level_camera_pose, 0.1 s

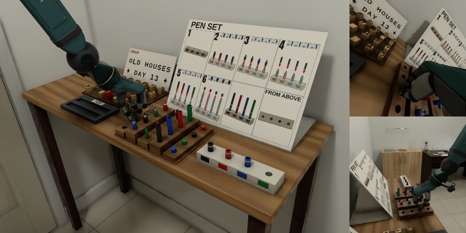R -147 412 765, 0 100 0, 84 0 54, 1, tips 15 35 124, 16 57 125, 6 44 70. Camera 1257, -3 48 87, 100 7 0
R463603441500600500584500554001t500500500i500500500m500500500

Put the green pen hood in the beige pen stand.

R463603441500600500584500554000t501513496i502489496m500500498
